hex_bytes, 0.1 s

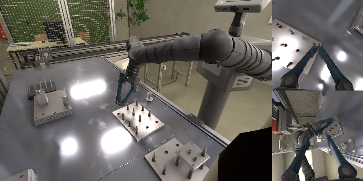R -26 269 782, -1 22 -98, -17 96 22, 63. L -82 419 583, -37 88 -29, -80 -14 59, 10. Camera 484, 0 51 86, 100 0 0

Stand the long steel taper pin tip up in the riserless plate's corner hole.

8008008018008008007EB81A7E78347F6864889FFF
